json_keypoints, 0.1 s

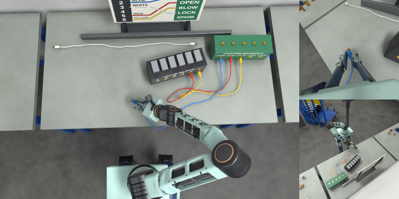R 406 38 89, 38 62 -69, 85 -53 -1, 14. Base. Camera 153 -28 1352, 20 -1 -98, -3 -100 0
{"arm": {"points": [360.1, -36.1, 172.1, 391.4, 47.1, 89.7, 419.8, 29.2, 89.3]}, "base": [0.0, 0.0, 0.000]}

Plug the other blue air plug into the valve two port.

{"arm": {"points": [362.0, -64.5, 172.7, 412.0, 7.8, 90.4, 427.0, -5.4, 90.4]}, "base": [0.2, 0.0, 0.000]}
